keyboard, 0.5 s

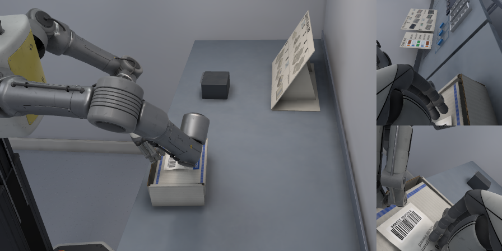R -69 887 1124, -1 100 6, -11 -6 99, 11, tips 16 37 134, 25 65 136, 7 65 135, -11 65 132. L -178 862 1122, 44 90 -1, -27 14 95, 20, tips 16 -32 134, 25 -69 135, 7 -69 135, -11 -70 131. Base. Camera 988, -5 56 83, 100 8 0

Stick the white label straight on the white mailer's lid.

R> a16 r21 w2 e6 z4 L> a7 r31 w74 k15 q11 l2 middle -1 0 0
